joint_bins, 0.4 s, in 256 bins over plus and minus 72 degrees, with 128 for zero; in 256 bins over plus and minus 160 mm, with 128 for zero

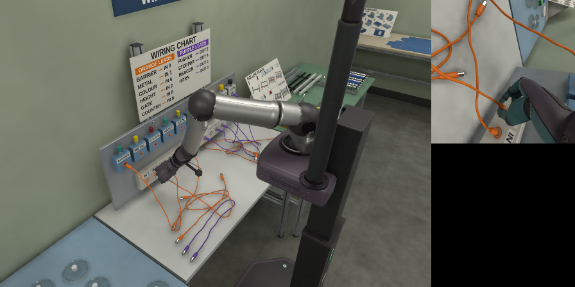R joints -43 77 -30 93 -34 -35 -17, 594 184 81, 59 -31 -75, 15 95 -28, 1, tips 12 36 124, 17 59 125, 6 45 63, -10 43 56, -22 42 51. Torso joints 931. Base. Camera -252 930 1055, 49 -66 -58, -81 -59 0

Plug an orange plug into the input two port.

128 129 128 127 128 128 128 0 127 119 132 126 137 132 128 128 128 128 128 128 128 128 128 128 128 128 128
